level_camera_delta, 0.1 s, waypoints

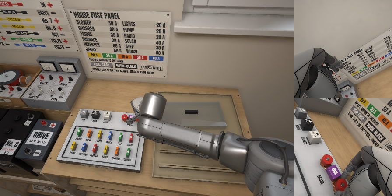R -55 652 438, -1 100 -1, -42 0 91, 13, tips 15 31 134, 17 73 135, 6 47 80, -11 43 71. L -246 92 437, 0 100 0, -2 0 -100, 104, tips 9 10 133, 25 -112 135, 7 -113 135, -11 -113 131. Base. Camera 711, -2 76 65, 100 3 0

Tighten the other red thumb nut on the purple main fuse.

R500501500500500499487t501518495i502484496m500500498r500500497 L499500500 B500501500
